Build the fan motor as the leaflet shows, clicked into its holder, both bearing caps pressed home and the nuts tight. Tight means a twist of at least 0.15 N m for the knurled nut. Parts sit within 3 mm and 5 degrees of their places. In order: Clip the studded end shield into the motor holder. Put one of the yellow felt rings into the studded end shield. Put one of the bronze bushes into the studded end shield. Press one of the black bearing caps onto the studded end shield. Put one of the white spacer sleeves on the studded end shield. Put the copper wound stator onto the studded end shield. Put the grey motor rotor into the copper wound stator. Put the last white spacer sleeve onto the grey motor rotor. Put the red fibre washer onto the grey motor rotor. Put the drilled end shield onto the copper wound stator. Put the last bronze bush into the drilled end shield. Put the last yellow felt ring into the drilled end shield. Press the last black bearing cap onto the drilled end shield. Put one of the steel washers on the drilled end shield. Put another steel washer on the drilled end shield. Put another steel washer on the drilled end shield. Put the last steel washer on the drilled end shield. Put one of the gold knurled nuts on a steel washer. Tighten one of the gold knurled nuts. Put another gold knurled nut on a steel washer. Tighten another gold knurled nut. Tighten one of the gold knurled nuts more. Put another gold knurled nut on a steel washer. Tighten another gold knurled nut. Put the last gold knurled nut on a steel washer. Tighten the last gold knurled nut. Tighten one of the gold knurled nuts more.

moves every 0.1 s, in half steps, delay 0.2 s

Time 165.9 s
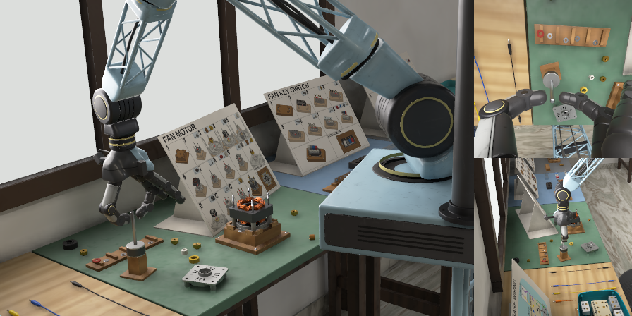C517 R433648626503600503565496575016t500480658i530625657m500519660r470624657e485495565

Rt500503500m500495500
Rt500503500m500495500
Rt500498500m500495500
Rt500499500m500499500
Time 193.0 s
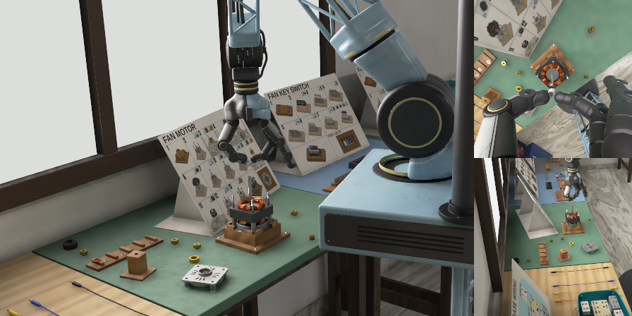C517 R502629669499600500600501508007t500482658i530601673m500512660r470601673e511477588

hold
R500504500
R500508500
R500512500
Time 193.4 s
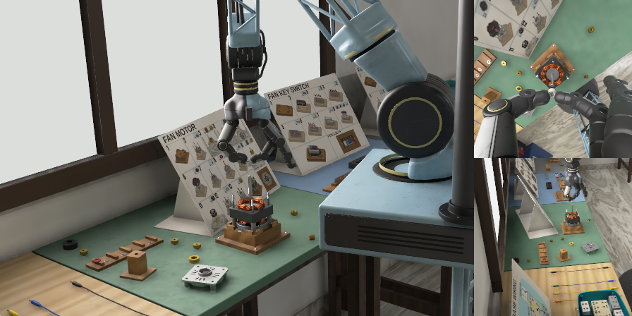C517 R502629669499600500600501508007t500482658i530601673m500513661r470601673e511477588

R500514500
R499516498
R499516498
R502514499
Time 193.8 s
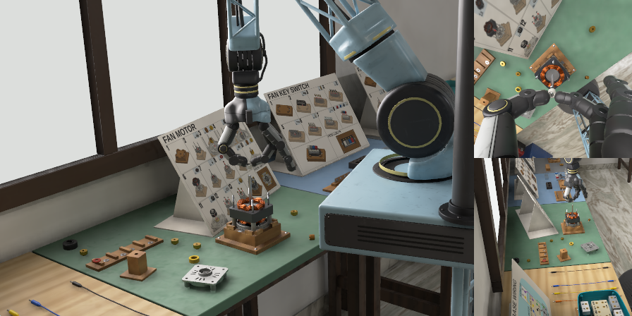C517 R501632669499600500600501508007t500482658i530601673m500513661r470601673e509479590

R502510499
hold
R500500500
hold
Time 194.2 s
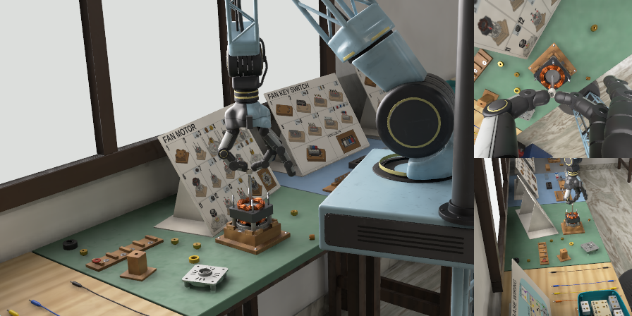C517 R501635668499600500600501508007t500482658i530601673m500513661r470601673e508480591

hold
R500502500
R500504500
R500506500
R500506500
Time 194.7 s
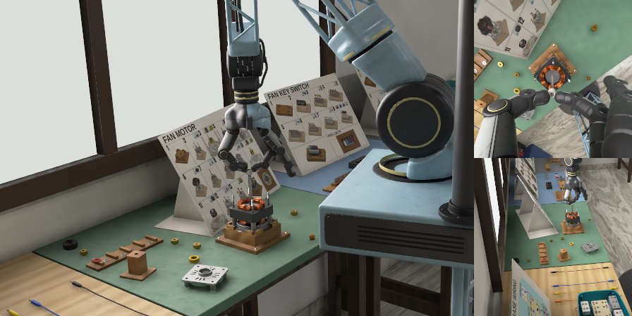C517 R501635668499600500600501508007t500482658i530601673m500513661r470601673e508480591

R500506500
R500506500
R500506500
R500506500
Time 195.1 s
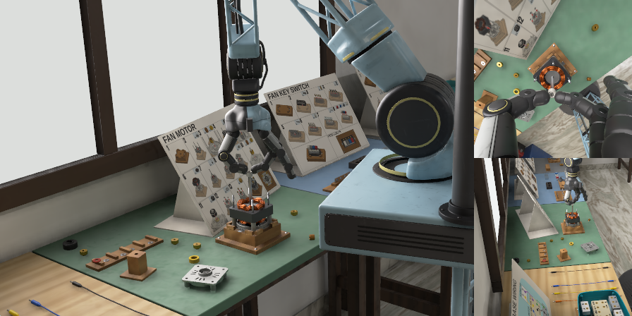C517 R501637668499600500600501508007t500482658i530601673m500513661r470601673e508480592

R500506500
R500506500
R500506500
hold
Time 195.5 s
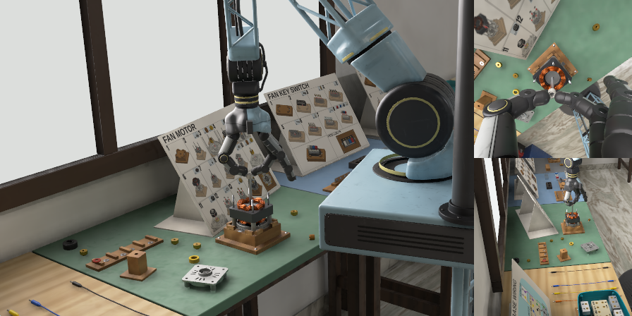C517 R501638668499600500600501508007t500482658i530601673m500513661r470601673e507481593

R502502499
hold
hold
hold
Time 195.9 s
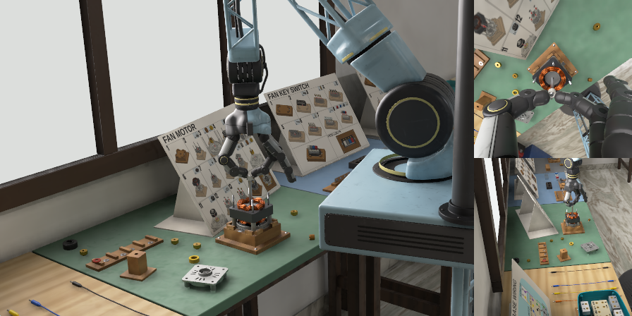C517 R502639668499600500600501508007t500482658i530601673m500513661r470601673e507481593

R500500500t500502499m500497498
R500502500t500500499m500499500
Rt500499500m500501500
hold
Rt500498500i500502499m500502500r500502499
Rt500495500i500512493m500506499r500512493
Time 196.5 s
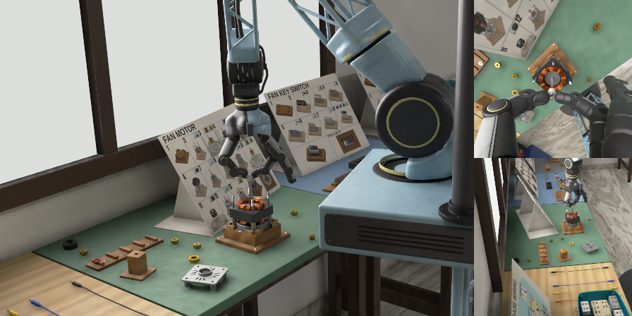C517 R501639668499600500600501508008t500482658i530601673m500513661r470601673e507481593

R500496500t500492500i500518489m500509499r500516490
R500490500t500492500i500517488m500510499r500516489
R500484500t500495500i500511491m500506500r500512491
R500480500t500498500i500507494r500508493
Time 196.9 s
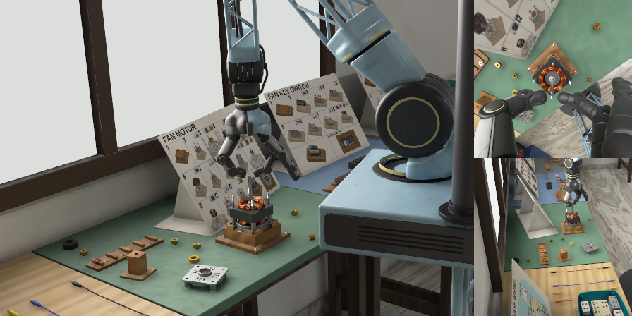C517 R502638668499600500600501508023t500475658i530617663m500522660r470616664e507481593

R500476500r500505496
R500474500i500503498
R500476500e501494482
R500482500e500496485
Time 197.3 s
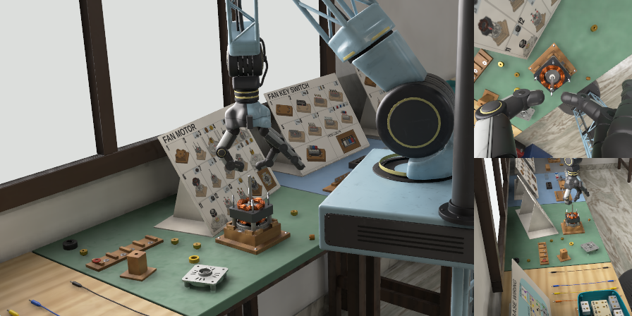C517 R502633668499600500600501508028t500473658i530624657m500524660r470625657e509479590

R499490498e501498493
Re502498499
R501500502
hold
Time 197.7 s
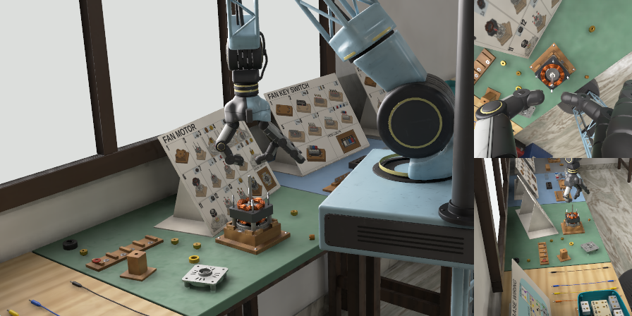C517 R502630668499600500600501508028t500473658i530625657m500524660r470624657e510478588

R500500500
hold
R497500499500498500500
R480498494500492500500
R458498484500486500500
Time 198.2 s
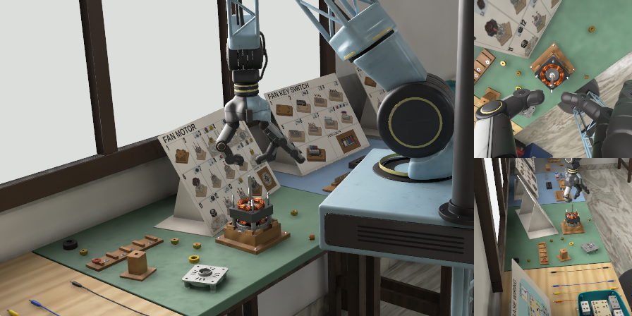C517 R501630668499600500600501508028t500473658i530625657m500524660r470624657e509478588

R433496473500480500500
R413496467500474500500
R403498465500472500500
R403502465500470500500
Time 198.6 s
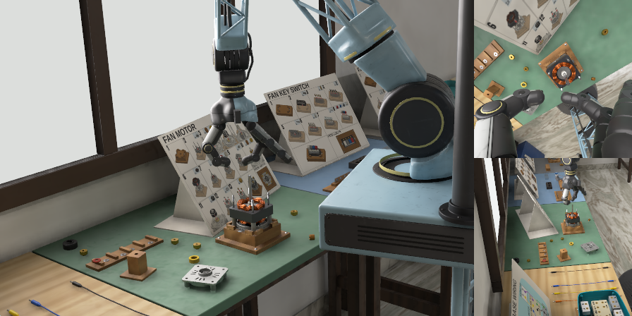C517 R488630663500600500597501522028t500473658i530625657m500524660r470624657e507479584

R408506467500470500500
R416510470500468500500
R424514473501466502500
R430516477501464502500
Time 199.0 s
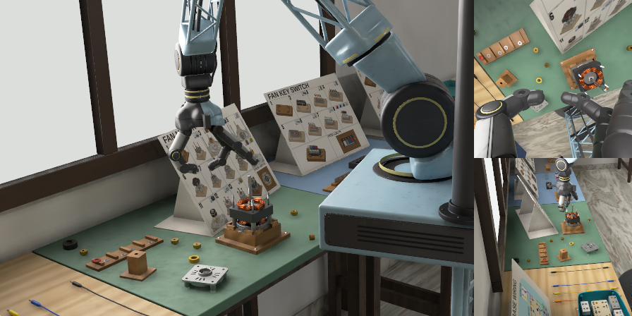C517 R468631656501600500590499544028t500473658i530625657m500524660r470624657e501482579

R434520480498464501500
R436524481498464501500
R436526481501466502500
R436526481501466502500
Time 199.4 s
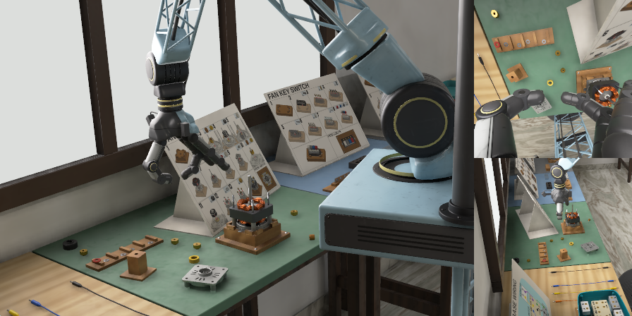C517 R453635652501600500574500567028t500473658i530625657m500524660r470624657e496487579

R434528480501464502500
R434530481499464503500
R436526481499464503500
R436526481500464500500
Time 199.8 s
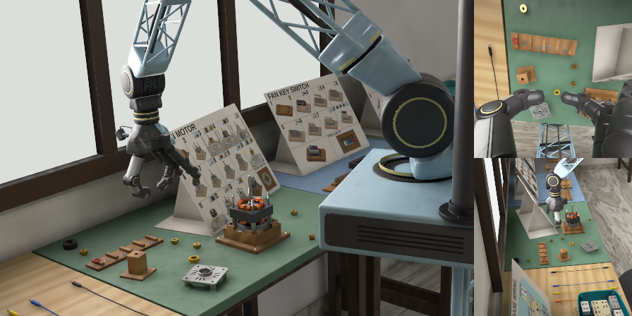C517 R439641648500600500554500584028t500473658i530625657m500524660r470624657e490493581

R436526481500464500500
R436528481501464502500
R442528483499466503500
R444528484499466503500
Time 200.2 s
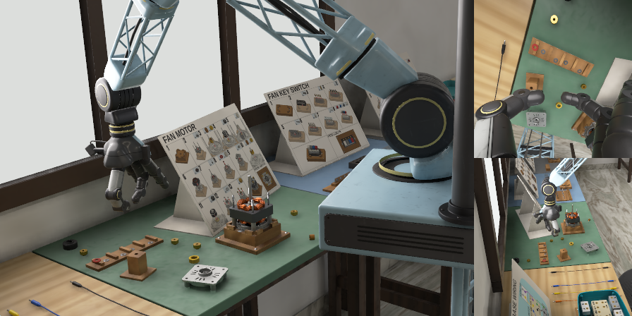C517 R423648643500600500526500597028t500473658i530625657m500524660r470624657e484500582

R448532486501466502500
R450538487501472502500
R452556487500484500500
R453572488
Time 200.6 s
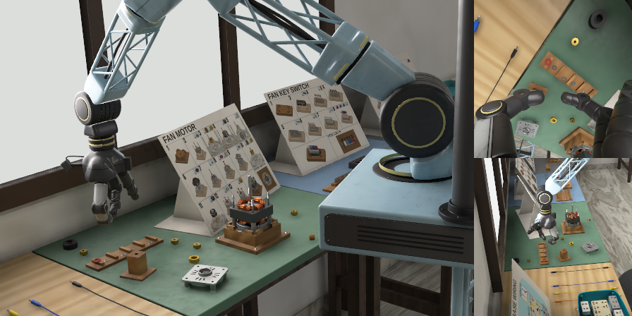C517 R413654640500600500505500600028t500473658i530625657m500524660r470624657e479508584

R464568492
R479550497
R491524500
R496508500
